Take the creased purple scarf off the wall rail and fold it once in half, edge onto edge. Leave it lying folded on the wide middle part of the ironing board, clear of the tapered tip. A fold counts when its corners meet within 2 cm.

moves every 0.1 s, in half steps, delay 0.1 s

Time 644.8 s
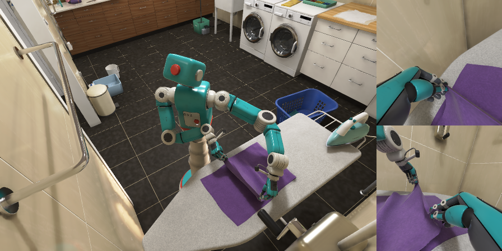C546 R526707392560564452468464412000t509528583i517533583m502533585r492528581l483530572e461705433 L555706343452587495489499599000t510470582i514464584m502471583r492471581l482470572e571673416

R472512484517532503500e516494496 L471514483500504500500
R473512487515534502500e521496500 L471512483497504501500
R473512487515534502500 L472512484497506501500
R472510484515534502500 L472512484500506500500
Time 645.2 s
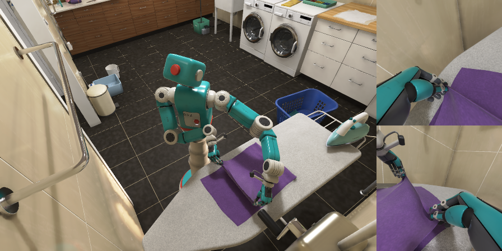C546 R520710388546571447447474419000t509528583i517533583m502533585r492528581l483530572e465704433 L549709338451587497493500600000t510470582i514464584m502471583r492471581l482470572e566675411

R471510483517534503500 L471512483500506500500
R472512484517532503500e519486490 L471512483499504502500
R474512485515528502500e512482484 L472512484499504502500
R471512486511526502500e507486488 L471514486
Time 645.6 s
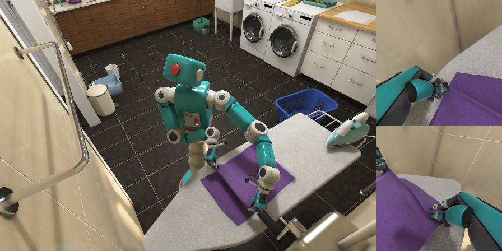C546 R515713385534578447431482430000t509528583i517533583m502533585r492528581l483530572e468703433 L544712335450587499497500600000t510470582i514464584m502471583r492471581l482470572e561677407

R471514486508520502500e501494494 L471514486497500498500
R471514486506512501500e492494491 L473516487
R471516486e480494486 L475518488495498497500
R470516487500502500500e476496490 L474516489495496497500
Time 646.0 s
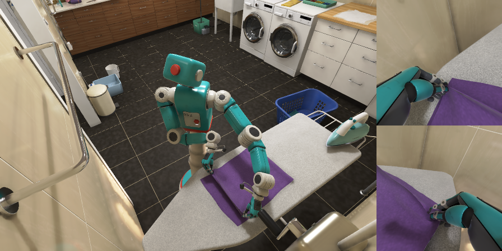C546 R510716381525582448422485439000t509528583i517533583m502533585r492528581l483530572e468702431 L539716330451587498498501600000t510470583i514464584m502471583r492471581l482470572e553678402

R472516488 L477514489494494499500
R477514491 L481512493
R484510495 L486510501497496498500
R488504500 L488506505
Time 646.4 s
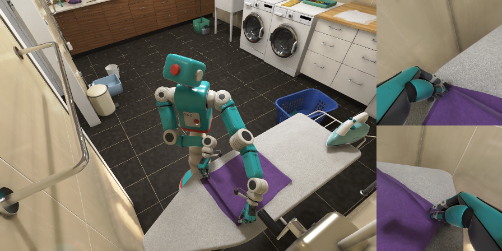C546 R504720377525582448421485440000t509528583i517533583m502533585r492528581l483530572e463702430 L534720326452587494496504600000t510471583i514464584m502471583r492471581l482470572e543678398

R494502503
R496500502
hold
hold
